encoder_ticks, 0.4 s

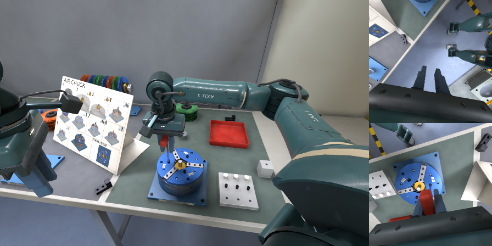R joints 83 54 -79 107 -95 97 -81, 449 -249 149, 3 -4 -100, 73 69 -1, 17. L joints 123 19 -106 101 -60 81 -31, 399 30 260, 0 0 -100, -96 27 0, 22. Torso joints 421. Base. Head -37 34. Camera 99 -53 517, 66 -50 -57, -60 -80 0
2993,2659,1146,3269,966,3152,1130,17,3450,2267,838,3196,1365,2968,1698,22,421,0,0,2048,1626,2440

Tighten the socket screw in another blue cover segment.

2981,2640,1157,3243,968,3174,1707,0,3448,2267,837,3197,1363,2965,1698,22,423,0,0,2048,1626,2440
